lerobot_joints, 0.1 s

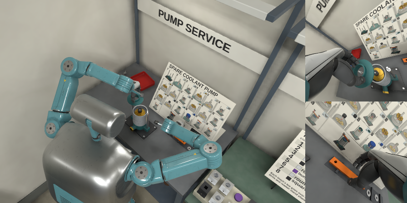R joints 121 52 -119 128 -129 75 -79, 508 -230 46, 0 0 -100, 96 -27 0, 42, tips 14 18 124, 24 75 125, 6 75 125. L joints 143 14 -92 105 94 -97 103, 460 19 282, 0 0 -100, -97 -26 0, 40, tips 15 -18 124, 23 -73 125, 6 -73 125. Torso joints 201. Base. Camera -255 -453 1240, 58 30 -76, 48 -88 3
{"right_j1.pos": 120.6, "right_j2.pos": 51.9, "right_j3.pos": -118.5, "right_j4.pos": 128.2, "right_j5.pos": -129.0, "right_j6.pos": 75.5, "right_j7.pos": -79.2, "right_grip.pos": 44, "right_thumb_x.pos": 14.4, "right_thumb_y.pos": 18.4, "right_thumb_z.pos": 123.7, "right_index_x.pos": 23.6, "right_index_y.pos": 75.4, "right_index_z.pos": 125.1, "right_middle_x.pos": 6.3, "right_middle_y.pos": 75.0, "right_middle_z.pos": 124.9, "left_j1.pos": 143.0, "left_j2.pos": 13.9, "left_j3.pos": -91.9, "left_j4.pos": 104.9, "left_j5.pos": 93.7, "left_j6.pos": -97.0, "left_j7.pos": 102.9, "left_grip.pos": 42, "left_thumb_x.pos": 15.4, "left_thumb_y.pos": -17.7, "left_thumb_z.pos": 124.3, "left_index_x.pos": 23.5, "left_index_y.pos": -73.3, "left_index_z.pos": 125.0, "left_middle_x.pos": 6.3, "left_middle_y.pos": -72.9, "left_middle_z.pos": 124.9, "t1.pos": 200.5, "forward.pos": 0.0, "left.pos": 0.0, "turn_left.pos": 0.0}

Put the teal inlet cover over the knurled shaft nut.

{"right_j1.pos": 120.7, "right_j2.pos": 51.9, "right_j3.pos": -118.5, "right_j4.pos": 128.3, "right_j5.pos": -129.0, "right_j6.pos": 75.5, "right_j7.pos": -79.2, "right_grip.pos": 43, "right_thumb_x.pos": 14.8, "right_thumb_y.pos": 18.1, "right_thumb_z.pos": 123.6, "right_index_x.pos": 23.6, "right_index_y.pos": 74.9, "right_index_z.pos": 125.3, "right_middle_x.pos": 6.3, "right_middle_y.pos": 74.5, "right_middle_z.pos": 124.8, "left_j1.pos": 139.2, "left_j2.pos": 13.5, "left_j3.pos": -93.6, "left_j4.pos": 106.3, "left_j5.pos": 88.8, "left_j6.pos": -92.8, "left_j7.pos": 101.1, "left_grip.pos": 27, "left_thumb_x.pos": 16.4, "left_thumb_y.pos": -33.7, "left_thumb_z.pos": 121.2, "left_index_x.pos": 22.6, "left_index_y.pos": -65.6, "left_index_z.pos": 123.7, "left_middle_x.pos": 6.3, "left_middle_y.pos": -66.1, "left_middle_z.pos": 123.1, "t1.pos": 200.6, "forward.pos": 0.1, "left.pos": 0.1, "turn_left.pos": 0.0}
